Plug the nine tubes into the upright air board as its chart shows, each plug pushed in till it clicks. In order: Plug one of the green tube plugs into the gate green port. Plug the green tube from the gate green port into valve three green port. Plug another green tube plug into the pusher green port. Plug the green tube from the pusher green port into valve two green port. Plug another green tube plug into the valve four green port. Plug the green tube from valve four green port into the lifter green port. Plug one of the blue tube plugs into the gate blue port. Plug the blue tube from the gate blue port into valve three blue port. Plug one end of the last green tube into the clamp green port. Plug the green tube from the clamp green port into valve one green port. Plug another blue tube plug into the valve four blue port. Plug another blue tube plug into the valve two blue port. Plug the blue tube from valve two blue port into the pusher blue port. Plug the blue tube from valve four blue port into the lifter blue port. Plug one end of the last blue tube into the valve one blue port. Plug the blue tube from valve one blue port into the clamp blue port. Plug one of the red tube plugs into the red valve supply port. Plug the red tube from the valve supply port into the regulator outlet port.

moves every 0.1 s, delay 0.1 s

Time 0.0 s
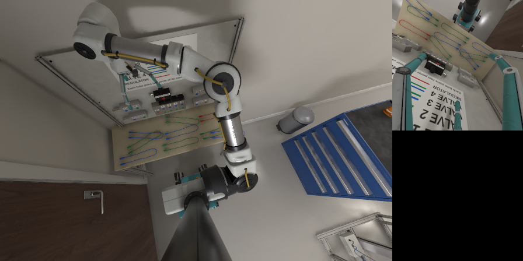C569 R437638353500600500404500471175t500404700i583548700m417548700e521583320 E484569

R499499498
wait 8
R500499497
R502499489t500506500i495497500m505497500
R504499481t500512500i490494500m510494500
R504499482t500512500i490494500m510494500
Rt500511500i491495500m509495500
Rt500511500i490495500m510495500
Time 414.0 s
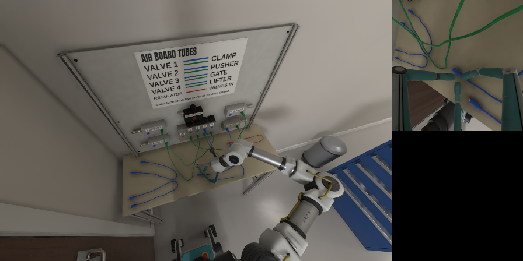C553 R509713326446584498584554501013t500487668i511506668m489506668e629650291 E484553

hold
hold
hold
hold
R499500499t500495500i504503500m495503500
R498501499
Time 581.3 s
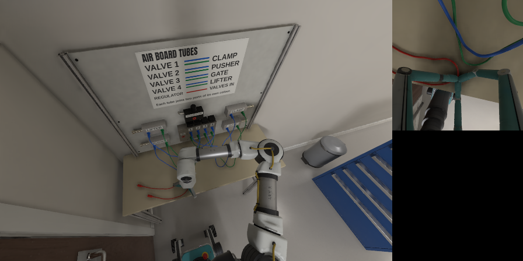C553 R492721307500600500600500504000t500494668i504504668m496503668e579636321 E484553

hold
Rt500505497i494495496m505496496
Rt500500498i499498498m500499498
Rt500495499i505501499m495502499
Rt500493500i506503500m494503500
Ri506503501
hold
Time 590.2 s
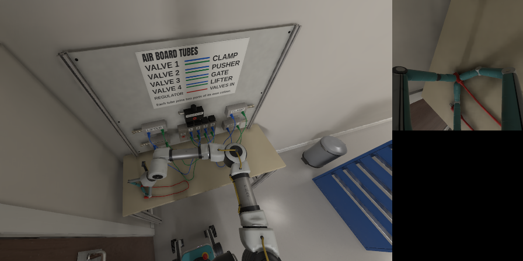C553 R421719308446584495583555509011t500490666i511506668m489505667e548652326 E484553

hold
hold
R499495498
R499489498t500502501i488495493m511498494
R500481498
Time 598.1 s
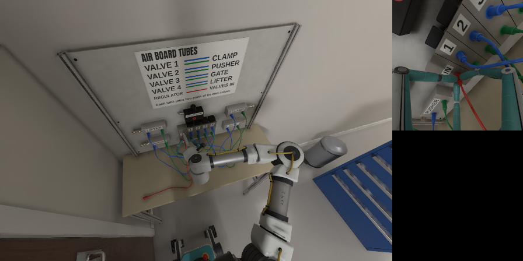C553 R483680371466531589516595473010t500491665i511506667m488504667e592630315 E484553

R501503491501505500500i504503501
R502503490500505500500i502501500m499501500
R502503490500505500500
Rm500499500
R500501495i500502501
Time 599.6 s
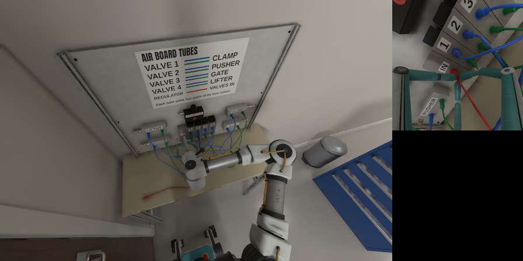C553 R484681368474531592514595472007t500491668i509505668m491505668e586630317 E484553

R499498501t500506500i499500500m501500500
R498497503t500506496i493496495m507496495e502498499
R497497505t500511492i486492491m514492491e501497499
R496497506t500514489i481488486m519488486
R496497507t500513491m519488487
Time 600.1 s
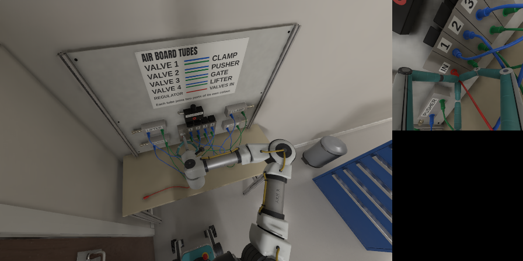C553 R484681369475531592514595472003t500496666i508505668m491506668e585630318 E484553

R496497509i481488487
R496497510t500509495m519489488
R496496511
R496497512
hold
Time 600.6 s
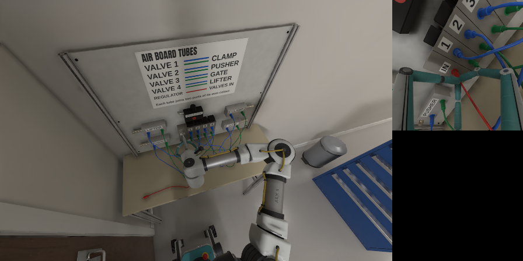C553 R483681371474531592514595472001t500500663i508506666m492506667e584630319 E484553

R497497511
hold
hold
R498495512
R499494513
hold
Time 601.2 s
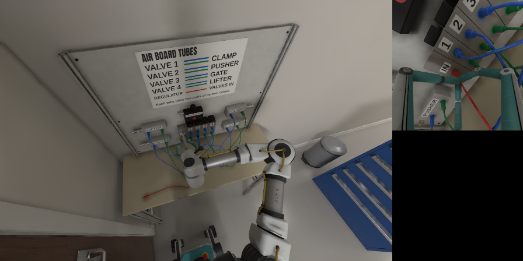C553 R483681371474531591514595472001t500500662i508506666m492506667e584630319 E484553

hold
hold
hold
hold
hold
R498498511t500506497i483489491m517489491
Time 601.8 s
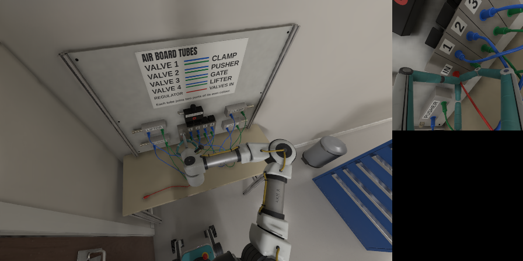C553 R483680372474531591514595471001t500500663i508506666m492506667e585630319 E484553

R498499512t500497501i493495496m508495496
R498499511t500486504i504501500m497501500
R499499508t500483505i508504501m493503501
R500498504t500482506i509505503m492505503
R501499499501500500500i508505504m491504505
R503498489t500498501i502501501m497502502
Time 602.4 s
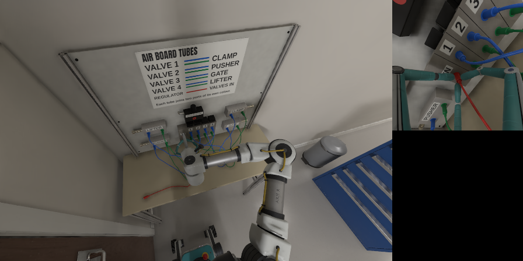C553 R483680373475531592514595472021t500483667i515508667m486508666e586630318 E484553

R505495480500500500500i499500500m500500501
R506490476497500500500t500502500m502499500e507490494
R506484474492500499500
R507474472487501498500
R507467471483500497500
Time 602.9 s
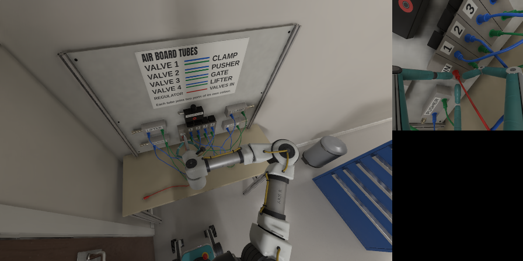C553 R486678366475533591514594469024t500482668i516509667m484509668e588628316 E484553

R505464469480499497500
R501464465480497497500
R494469460482492497500
R486476455485487497500e510489490
R480483452488482496500e508493493
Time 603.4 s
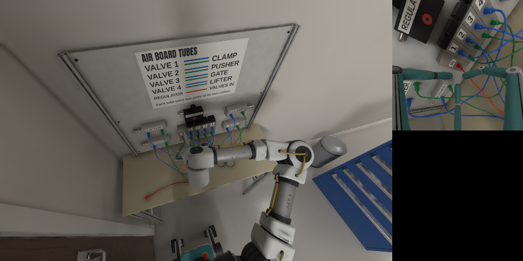C553 R487667353474556579519583447024t500482668i516509667m485509668e592619311 E484553

R476487450491480496500e504495496
R474491450492478496500e501498498
R473495452493478496500
R473501458494477496500
R473508463495477496500
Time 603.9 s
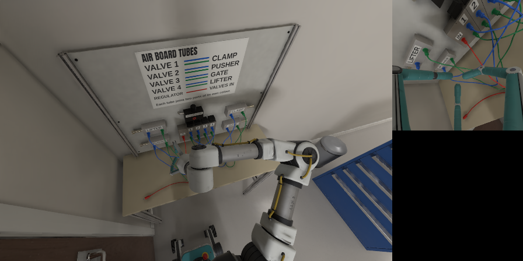C553 R477663332459568561539574444024t500482668i516509667m485509668e593615309 E484553

R474514469495476496500
R474517472496476496500
R474519474497476497500
R473520474497477497500e492518511
R473520474497477497500
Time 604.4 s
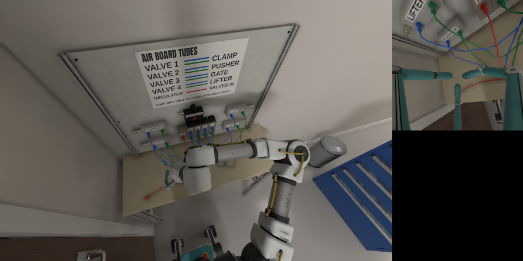C553 R466669318446574541560567457024t500482668i516509667m485509668e589620313 E484553

R472520475498477496500
R474521477498476496500
R475522480498476497500
R479524484499476497500
R481525488499477498500
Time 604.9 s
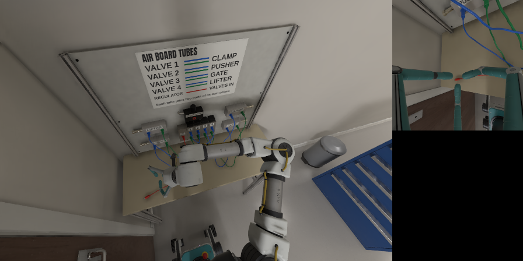C553 R455678308441578519575562477024t500482668i516509667m485509668e582628319 E484553

R483526491500477497500
R484526492499477498500
R484527493500476497500
R484527493500476498500
R484527493501476498500e483528508
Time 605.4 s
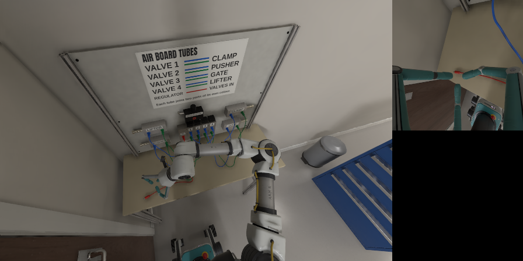C553 R448690302441581499581559502024t500482668i516509667m485509668e576640323 E484553

R484527493501477498500
R484527493501477497500
R484526494501478497500
R489518495501484498500
hold
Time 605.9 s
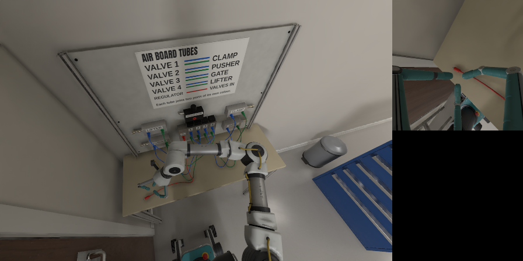C553 R442700298448583481578555530024t500482668i516509667m485509668e567650325 E484553

R498503498500497500500
hold
hold
hold
R493511494500496500500
